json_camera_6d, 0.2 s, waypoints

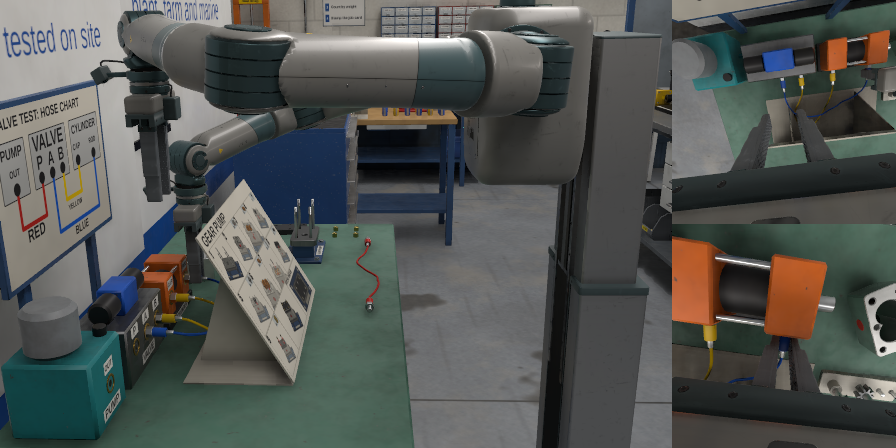R -302 112 1526, 2 96 28, 5 -28 96, 15. L -301 -56 1193, 2 96 28, 5 -28 96, 40. Base. Camera 607, -2 -96 -29
{"right": {"position": [-0.302, 0.112, 1.526], "rotation": [-0.999, 0.002, 0.051, 0.048, -0.282, 0.958], "gripper": 0.015}, "left": {"position": [-0.301, -0.056, 1.193], "rotation": [-0.999, 0.001, 0.051, 0.049, -0.284, 0.958], "gripper": 0.040}, "base": [0.000, 0.000, 0.000]}

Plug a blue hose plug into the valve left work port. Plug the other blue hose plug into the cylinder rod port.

{"right": {"position": [-0.301, 0.111, 1.526], "rotation": [-0.999, 0.002, 0.052, 0.049, -0.283, 0.958], "gripper": 0.040}, "left": {"position": [-0.300, -0.056, 1.194], "rotation": [-0.999, -0.001, 0.052, 0.050, -0.283, 0.958], "gripper": 0.040}, "base": [0.000, 0.000, 0.000]}
